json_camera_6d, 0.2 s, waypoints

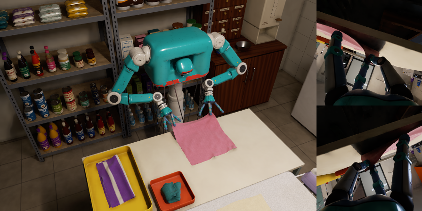R 101 130 1774, 50 86 -12, 58 -44 -68, 0, tips 0 -6 125, 83 0 119, 0 7 128, -77 0 121. L 371 55 1858, 6 97 -23, 31 20 93, 0, tips 0 6 125, 78 0 121, 0 -6 128, -82 0 120. Base. Camera 1307, -2 -76 -64
{"right": {"position": [0.101, 0.130, 1.774], "rotation": [0.636, -0.275, 0.721, 0.585, -0.437, -0.683], "gripper": 0.000, "thumb": [0.000, -0.006, 0.125], "index": [0.083, 0.000, 0.119], "middle": [0.000, 0.007, 0.128], "ring": [-0.077, 0.000, 0.121]}, "left": {"position": [0.371, 0.055, 1.858], "rotation": [-0.950, 0.128, 0.286, 0.308, 0.205, 0.929], "gripper": 0.000, "thumb": [0.000, 0.006, 0.125], "index": [0.078, 0.000, 0.121], "middle": [0.000, -0.006, 0.128], "ring": [-0.082, 0.000, 0.120]}, "base": [0.000, 0.000, 0.000]}

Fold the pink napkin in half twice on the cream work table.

{"right": {"position": [0.102, 0.114, 1.755], "rotation": [0.657, -0.295, 0.694, 0.607, -0.339, -0.719], "gripper": 0.000, "thumb": [0.000, 0.008, 0.118], "index": [0.083, 0.000, 0.119], "middle": [0.000, -0.014, 0.117], "ring": [-0.076, 0.000, 0.122]}, "left": {"position": [0.374, 0.041, 1.836], "rotation": [-0.960, 0.121, 0.254, 0.268, 0.115, 0.957], "gripper": 0.000, "thumb": [0.000, -0.006, 0.118], "index": [0.077, 0.000, 0.121], "middle": [0.000, 0.014, 0.117], "ring": [-0.082, 0.000, 0.119]}, "base": [0.000, 0.000, 0.000]}
